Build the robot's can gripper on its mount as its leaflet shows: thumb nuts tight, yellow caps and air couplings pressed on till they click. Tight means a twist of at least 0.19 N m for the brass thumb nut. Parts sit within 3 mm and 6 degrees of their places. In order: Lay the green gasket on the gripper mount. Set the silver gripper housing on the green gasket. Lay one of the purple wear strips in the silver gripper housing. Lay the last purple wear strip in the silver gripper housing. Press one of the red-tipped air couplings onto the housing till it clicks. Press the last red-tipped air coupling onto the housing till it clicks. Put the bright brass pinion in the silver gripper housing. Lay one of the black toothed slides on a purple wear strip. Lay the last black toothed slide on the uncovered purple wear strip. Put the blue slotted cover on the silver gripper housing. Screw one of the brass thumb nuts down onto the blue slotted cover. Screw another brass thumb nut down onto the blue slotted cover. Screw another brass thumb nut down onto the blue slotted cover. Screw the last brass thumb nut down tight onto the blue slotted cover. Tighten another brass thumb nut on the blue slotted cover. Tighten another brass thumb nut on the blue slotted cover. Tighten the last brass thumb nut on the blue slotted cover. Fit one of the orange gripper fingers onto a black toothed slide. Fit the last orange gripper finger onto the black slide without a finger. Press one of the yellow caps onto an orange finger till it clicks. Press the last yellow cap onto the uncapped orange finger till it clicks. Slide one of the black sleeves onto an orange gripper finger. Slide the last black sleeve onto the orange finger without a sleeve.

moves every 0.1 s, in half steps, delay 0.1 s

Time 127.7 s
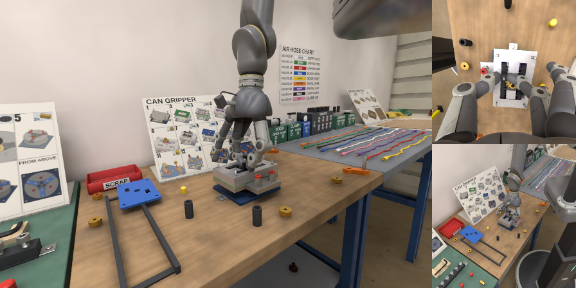C512 R517535366489599490446503584011t500482675i530596675m500516678r470596676e544370373

Rt500494501i500519488r500518487
Rt500497501i500514490r500512491
R500498500t500500501i500508493r500509493
R499484498t500502500i500504496
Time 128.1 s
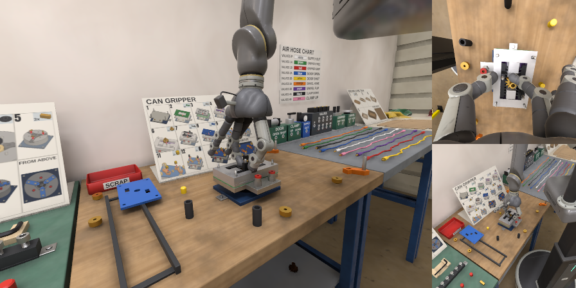C512 R517536366489599490446503584022t500475676i530620661m500520678r470619662e543370373

R497470499i500503497
R485462496503500501500i500503497r500501499
R466464493506498499500i500503497
R434478489507496497500i500503497
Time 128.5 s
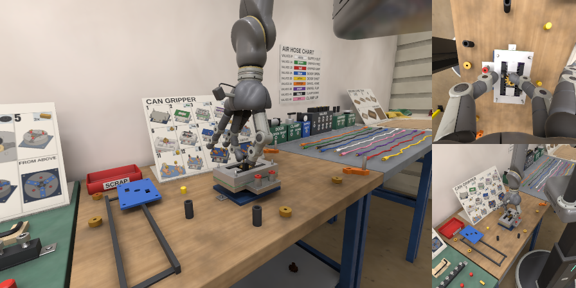C512 R516530365489599491446502584021t500476676i530621661m500520678r470624657e545365369

R403494487508494499500i500503497
R381506492510494498500i500503497r500502498
R373514498512492497500
R368516498512492497500i500503497
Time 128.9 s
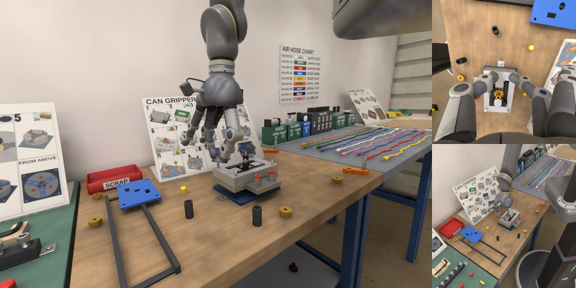C512 R496528364491599496443498582021t500476676i530618663m500520678r470623659e530365354

R368518498511492500500
R375520504511494500500
R383522511511498500500
R394530522511504500500
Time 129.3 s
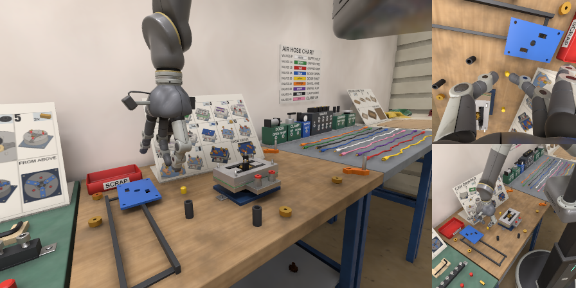C512 R468532364493600503438493579021t500476676i530616665m500520678r470623659e513376338

R408542535509510501500i500506495
R429548544507514501500
R446546547505518502500
R463536536504516505500i500505496
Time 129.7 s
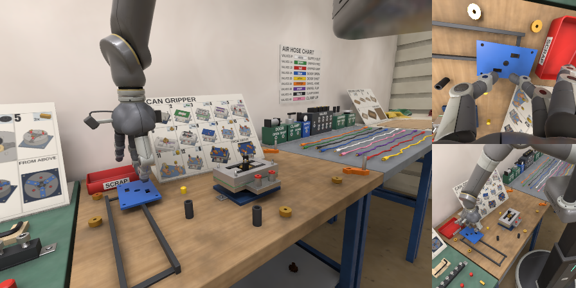C512 R446542372495599510445489583021t500476676i530618663m500520678r470623659e501398332

R476524526503512503500i500505496
R491512515i500505496
Ri500504496
R501500502
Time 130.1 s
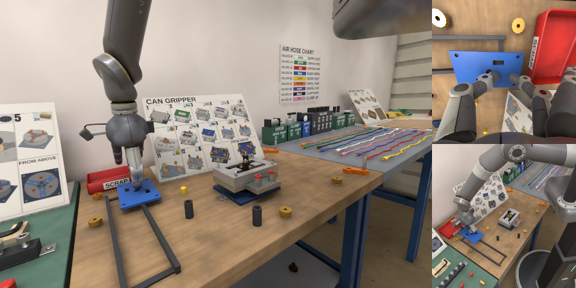C512 R441546376495599512451488586021t500476676i530622659m500520678r470623659e499403333

R500500500501500502500i500503497
hold
hold
R502502499i500504496
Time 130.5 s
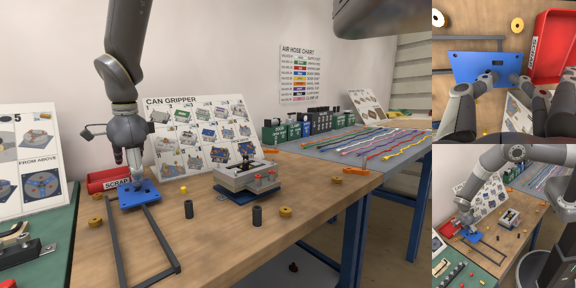C512 R441546376494599512451487586021t500476676i530622659m500520678r470623659e499403333

R502508499
R502512499
R501498502i500504496
hold
hold
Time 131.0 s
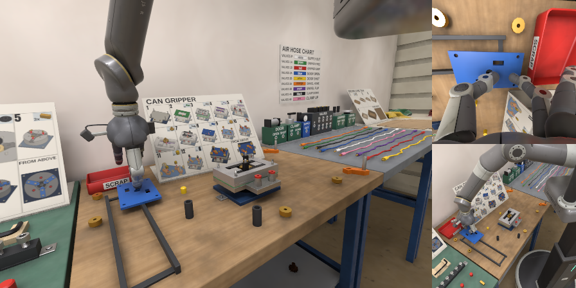C512 R441546376494599512451487586020t500477675i530622660m500520678r470623659e499403333

hold
hold
hold
R499500498
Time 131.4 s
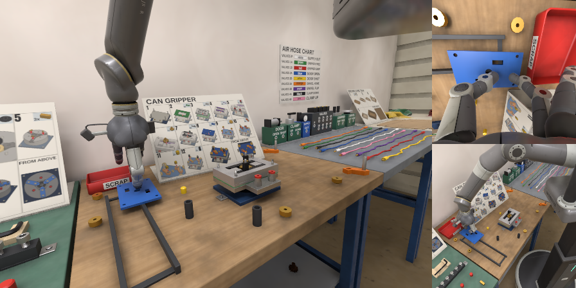C512 R441546376494599512451487586020t500477676i530622660m500520678r470623659e499403333

R497502493
R494504485
R491504480
R488502477
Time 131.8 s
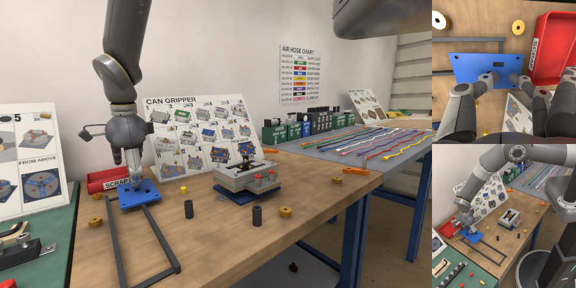C512 R440547374494599512451487586020t500477676i530622660m500520678r470623659e498404331

R489500479
R491502480
R494504485
R495504489
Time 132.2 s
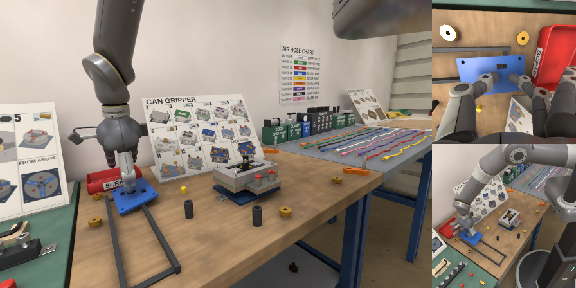C512 R438547370494599512451487586020t500477676i530622660m500520678r470623659e498404329

hold
Rt500498501
hold
hold
R500488500t500497501
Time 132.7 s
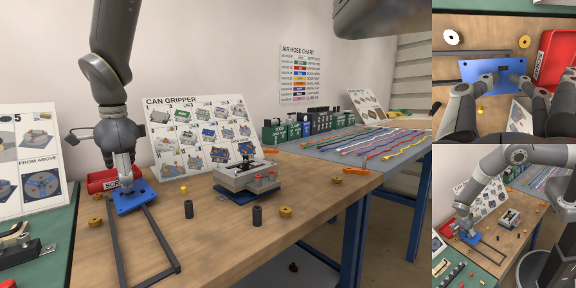C512 R437547369494599512451487586019t500478675i530622660m500520678r470623659e498405328

R500476500
R500468500t500499500
R500470500
R498480501t500501500
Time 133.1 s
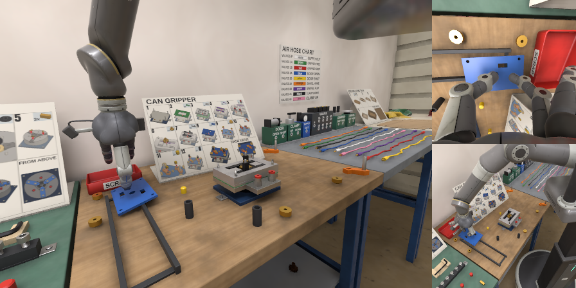C512 R437542369494599512451487586021t500476676i530622660m500520678r470623659e498401327

hold
hold
Rt500499500m500501500
Rt500490504m500511504
Rt500468508m500533507
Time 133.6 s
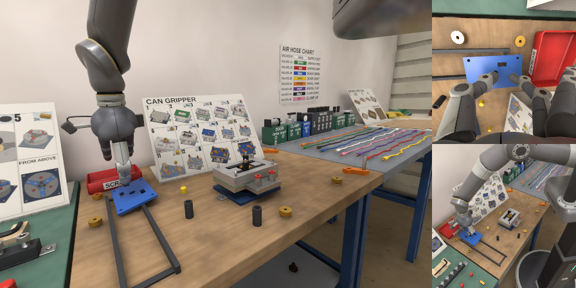C512 R437541369494599512451487586020t500477676i530622660m500521678r470623659e499400327

Rt500445504m500554503
Rt500442497m500555497
Rt500458493m500539493
hold
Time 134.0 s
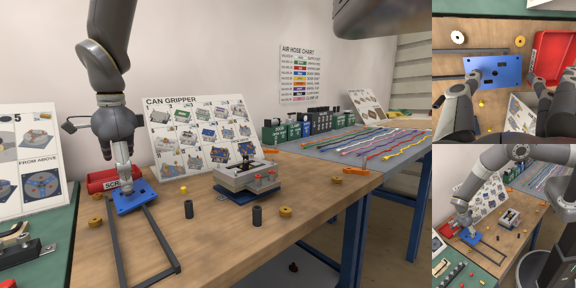C512 R437541369494599512451487586132t500423681i530622660m500578682r470623659e499400327

Rt500490496
hold
R502498499500498500500t500501499i500503497m500496500r500502498
R505492502500482496500t500510499m500488500
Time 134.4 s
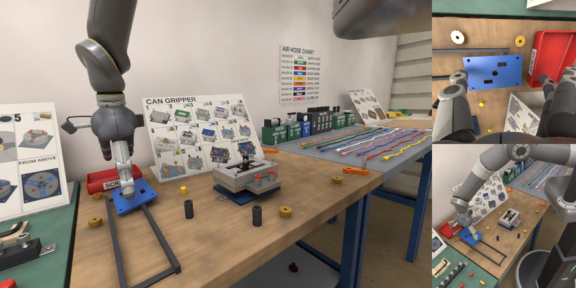C512 R437541369494599512451487586152t500409677i530622660m500590678r470623659e499399327

R508484503501462491500t500510499m500488500
R512478502499438487500t500510499m500489500
R518478501499420483500t500508499m500489499
R520486502498412481500t500507500m500489500
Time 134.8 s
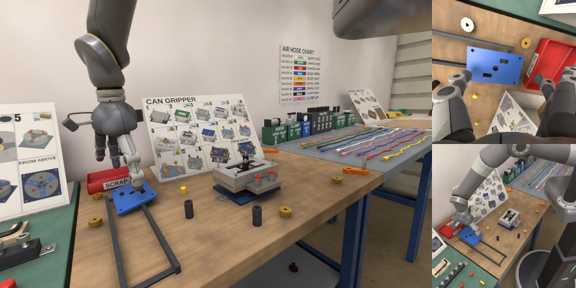C512 R439538369497599511428490569133t500419676i530621660m500576678r470622659e501397331

R519498503497410482500t500507500m500489500
R519514505495410483500t500507500m500488500
R519524505493412483500t500508500m500488500
R519528503491416484500t500508500m500488500
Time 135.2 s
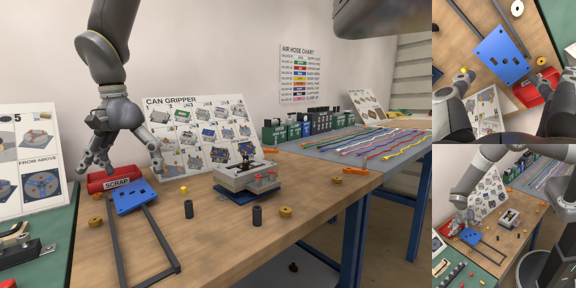C512 R443537370503600509400503507111t500428676i530621660m500562678r470622659e503396339

R516526502492424486500t500508499m500488499
R513522501493444490500t500509499m500488494
R508514499495466493500t500509500m500488489e499514507
R504506498497484497500t500510500m500487484e497508499
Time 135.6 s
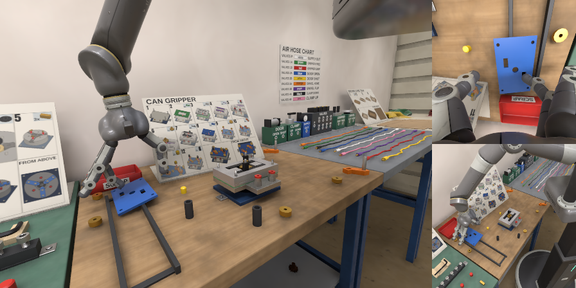C512 R447543371509599506413511452086t500437676i530621660m500547676r470622659e503402346

Rt500510500m500489488
R501498502500500500500t500510499m500496493
Rt500512492m500497498
R500500500t500512488m500498500
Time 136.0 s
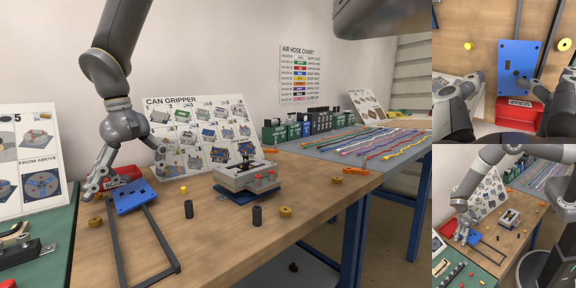C512 R447544371510599506417512445061t500448676i530621660m500532661r470622659e503403346

Rt500513484
Rt500511489m500499499
R500506500t500506500i500502498m500491497r500501499
R500516500502500499500t500496503i500504496m500499500r500503497
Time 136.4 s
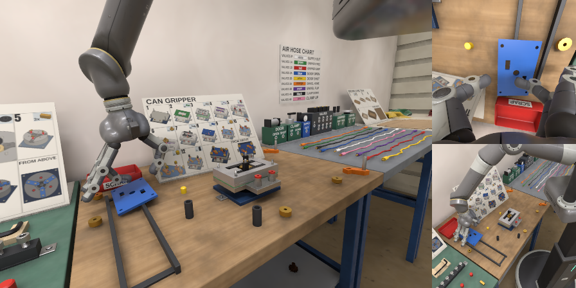C512 R447544371510599506417512446043t500464660i530621660m500531660r470622659e503403346

R499524498t500499498i500504496m500501501r500503497
R499528498501500497500
R499524498t500503496
R502518499t500503499
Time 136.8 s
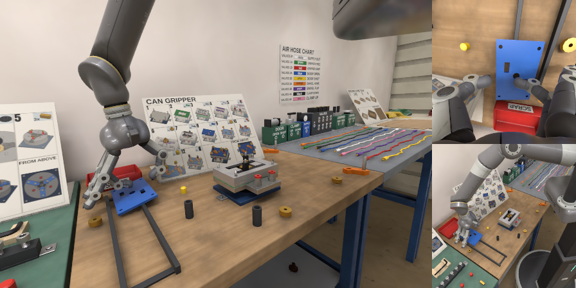C512 R447548371512599507417513446041t500465659i530620661m500529660r470621660e502407345

R502512499i500503497r500505496
R501508502
R501506502i500503497r500503497
Ri500503497
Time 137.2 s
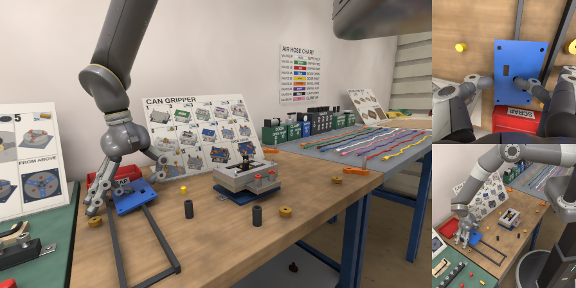C512 R447551371512599507417514446039t500467658i530619662m500530660r470624658e501410345

R502502499i500506494
Rm500501500
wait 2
Rt500505500m500496501
hold
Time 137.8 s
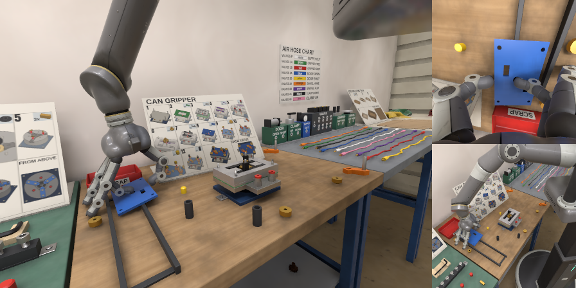C512 R447552371512599507417513446038t500468658i530619662m500529660r470625657e501410345

Rt500505500m500495500
Rt500504500m500495500
Rt500499499m500497499
Rt500501498i500504497m500495498r500497503
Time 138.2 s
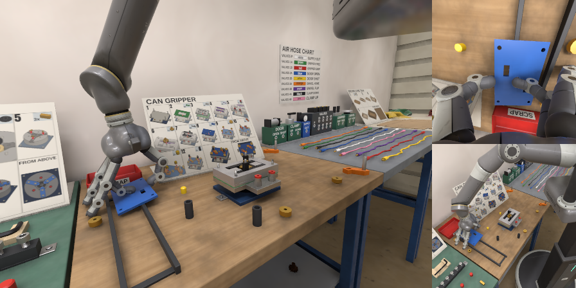C512 R447552371512599507417514446030t500472659i530619662m500525660r470625657e501410345

Rt500503498i500503498m500494498r500494505
Ri500501499
Ri500499501m500494498r500496503
Rt500504498i500499501m500493497r500495504
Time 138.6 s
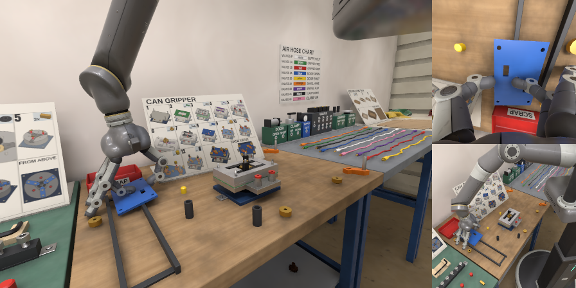C512 R447552371512599507417514446030t500471658i530619662m500525660r470619662e501410345

Rt500505498i500499500m500492497r500495504
Ri500499501m500491497r500494504
hold
Rt500506498i500495503m500489496r500495503
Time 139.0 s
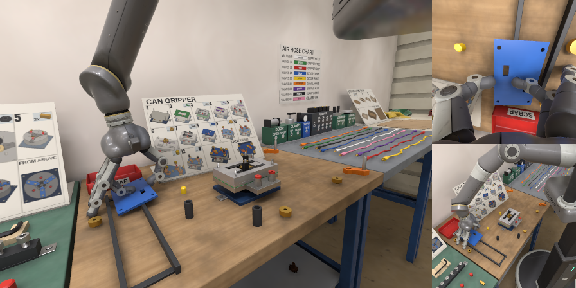C512 R447552371512599507417513446030t500471658i530618662m500525660r470615665e501410345

R503500501t500507497i500497502m500488495r500495503
hold
R500498500t500508497i500502498m500487494r500495504
R500498500
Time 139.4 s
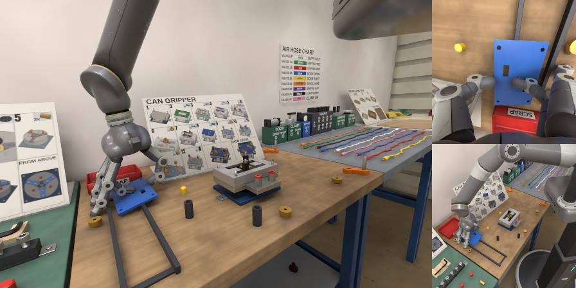C512 R447552371511599506417513446030t500471658i530612667m500525661r470612666e501410346

Rt500509496i500502498m500485493r500494504
R500498500t500510496i500502498m500484492
R502498499i500502498m500483492
Ri500503498m500482491r500494503
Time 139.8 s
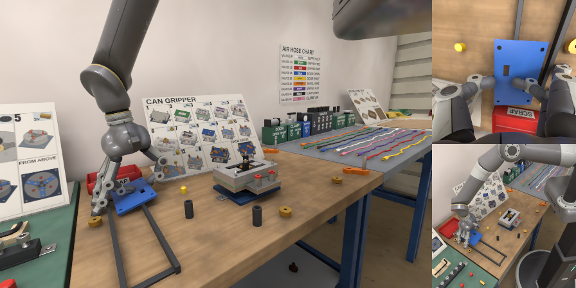C512 R447551371511599506417513446030t500472658i530609669m500525661r470609669e501410346

Rt500511495i500503498m500481490r500494504
Rm500480490r500493504
R500500500
R500496500t500512494i500500499m500479488
